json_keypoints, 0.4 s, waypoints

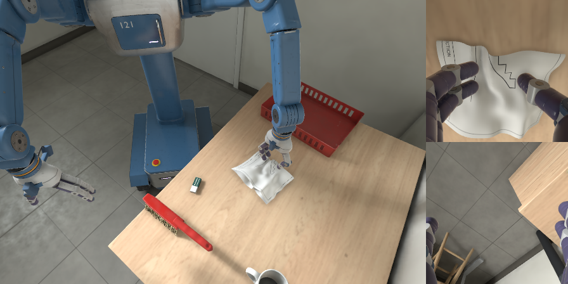R 670 -225 199, 2 0 -100, 0 100 0, 126, tips 0 -75 146, 12 74 147, -12 74 147. L 553 414 66, 1 0 -100, 82 57 1, 42, tips 0 31 146, 12 -27 147, -12 -28 147. Camera 997 153 799, -60 6 -80, 13 99 -2
{"right": {"points": [667.5, -225.1, 318.5, 670.4, -298.0, 198.5, 670.4, -151.9, 198.6], "thumb": [0.0, -74.9, 145.6], "index": [11.5, 73.6, 146.7], "middle": [-11.5, 73.6, 146.7]}, "left": {"points": [551.6, 413.8, 185.9, 578.5, 431.5, 66.2, 527.8, 396.4, 65.5], "thumb": [0.0, 31.1, 145.8], "index": [11.5, -27.4, 146.6], "middle": [-11.5, -28.0, 147.0]}}

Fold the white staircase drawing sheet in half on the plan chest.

{"right": {"points": [667.6, -225.1, 318.5, 670.5, -298.0, 198.5, 670.5, -151.9, 198.6]}, "left": {"points": [547.4, 416.3, 180.8, 572.5, 432.7, 61.1, 525.4, 400.3, 60.5], "thumb": [0.0, 28.0, 145.3], "index": [11.5, -27.4, 146.2], "middle": [-11.5, -27.0, 146.6]}}
